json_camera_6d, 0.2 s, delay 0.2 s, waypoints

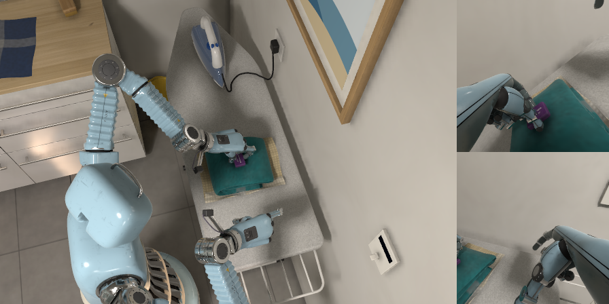R 87 191 1367, -13 -3 99, 97 -24 11, 73, tips 17 23 126, 16 155 128, 7 69 82, -9 63 72, -21 60 63. L 34 19 1542, 1 46 89, -96 24 -11, 10, tips 17 -64 127, 16 -113 128, 6 -68 78, -10 -64 57, -22 -63 51. Camera 2337, -1 -45 -89
{"right": {"position": [0.087, 0.191, 1.367], "rotation": [-0.230, -0.971, -0.063, 0.965, -0.236, 0.114], "gripper": 0.073, "thumb": [0.017, 0.023, 0.126], "index": [0.016, 0.155, 0.128], "middle": [0.007, 0.069, 0.082], "ring": [-0.009, 0.063, 0.072], "little": [-0.021, 0.060, 0.063]}, "left": {"position": [0.034, 0.019, 1.542], "rotation": [0.263, 0.857, -0.443, -0.965, 0.238, -0.111], "gripper": 0.010, "thumb": [0.017, -0.064, 0.127], "index": [0.016, -0.113, 0.128], "middle": [0.006, -0.068, 0.078], "ring": [-0.010, -0.064, 0.057], "little": [-0.022, -0.063, 0.051]}}

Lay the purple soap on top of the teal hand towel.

{"right": {"position": [0.088, 0.192, 1.367], "rotation": [-0.225, -0.972, -0.071, 0.966, -0.232, 0.113], "gripper": 0.073, "thumb": [0.017, 0.023, 0.126], "index": [0.015, 0.155, 0.128], "middle": [0.007, 0.069, 0.082], "ring": [-0.010, 0.063, 0.071], "little": [-0.021, 0.060, 0.062]}, "left": {"position": [0.034, 0.019, 1.542], "rotation": [0.270, 0.854, -0.444, -0.963, 0.245, -0.116], "gripper": 0.014, "thumb": [0.017, -0.060, 0.128], "index": [0.016, -0.117, 0.128], "middle": [0.006, -0.068, 0.077], "ring": [-0.010, -0.065, 0.057], "little": [-0.021, -0.062, 0.051]}}
